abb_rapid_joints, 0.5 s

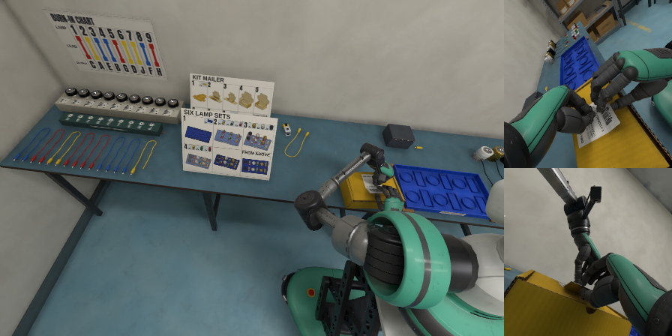R joints 12 25 -73 102 -91 -75 110, 405 -2 904, 92 6 -39, 40 -8 91, 14, tips 15 32 124, 21 61 125, 4 62 126, -13 62 122, -28 64 109. L joints 43 26 -49 94 69 -72 -38, 451 2 900, 0 0 -100, -11 99 0, 0, tips 14 -46 123, 21 -51 126, 5 -49 125, -12 -51 122, -28 -53 109. Torso joints 317. Base. Camera -142 527 1746, 58 2 -82, 10 -99 5
T_ROB_R: MoveAbsJ [12.1,25.1,-73.3,101.7,-91.4,-74.9,110.2], vmax, fine, tool0;
T_ROB_R: g_MoveTo 14.4;
T_ROB_R: Set_thumb [15.0,32.1,124.3];
T_ROB_R: Set_index [21.2,61.4,125.3];
T_ROB_R: Set_middle [4.2,61.6,125.5];
T_ROB_R: Set_ring [-12.9,62.4,121.6];
T_ROB_R: Set_little [-27.8,64.1,109.5];
T_ROB_L: MoveAbsJ [43.4,26.2,-49.4,94.4,68.9,-72.4,-37.8], vmax, fine, tool0;
T_ROB_L: g_MoveTo 0.0;
T_ROB_L: Set_thumb [14.4,-45.7,122.6];
T_ROB_L: Set_index [21.5,-50.8,125.6];
T_ROB_L: Set_middle [5.1,-49.3,124.6];
T_ROB_L: Set_ring [-12.3,-51.2,121.8];
T_ROB_L: Set_little [-27.8,-52.6,108.9];
Set_torso [317.2];
Set_base [0.0,0.0,0.0];

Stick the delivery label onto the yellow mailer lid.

T_ROB_R: g_MoveTo 14.8;
T_ROB_R: Set_thumb [15.1,31.4,124.3];
T_ROB_R: Set_index [21.6,61.3,125.6];
T_ROB_R: Set_middle [4.2,61.5,125.5];
T_ROB_R: Set_little [-27.0,63.9,109.4];
T_ROB_L: MoveAbsJ [43.1,26.1,-49.6,93.8,68.7,-71.9,-38.3], vmax, fine, tool0;
T_ROB_L: Set_thumb [18.9,-70.2,109.8];
T_ROB_L: Set_index [19.3,-33.7,117.6];
T_ROB_L: Set_middle [4.6,-42.9,121.1];
T_ROB_L: Set_ring [-12.3,-51.4,121.7];
T_ROB_L: Set_little [-27.7,-52.5,108.9];
